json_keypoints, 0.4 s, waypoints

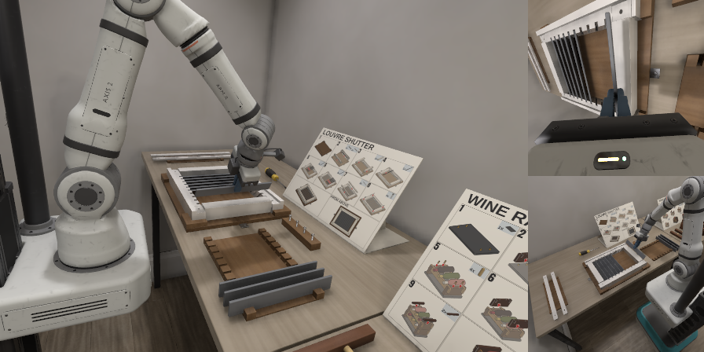R 431 97 115, 0 54 -84, 3 -84 -54, 5. Base. Camera 126 -706 445, 41 85 -32, 91 -41 9
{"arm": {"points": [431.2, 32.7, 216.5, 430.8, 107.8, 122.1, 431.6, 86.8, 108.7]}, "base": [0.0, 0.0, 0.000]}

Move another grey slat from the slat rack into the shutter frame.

{"arm": {"points": [438.6, 119.0, 177.5, 438.8, 210.3, 99.0, 439.4, 196.1, 85.0]}, "base": [0.1, 0.0, 0.000]}
